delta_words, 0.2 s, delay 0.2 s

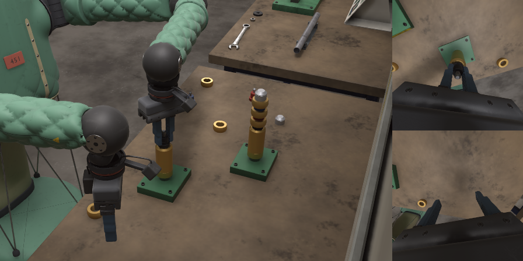R -152 742 768, 0 100 0, 7 0 -100, 82. L -67 767 1076, 0 100 0, -83 0 -56, 21. Camera 914, 1 57 82, 100 -2 0

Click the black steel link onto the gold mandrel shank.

R right 0 tipaway 0 L down 1 tipaway 0 open 15
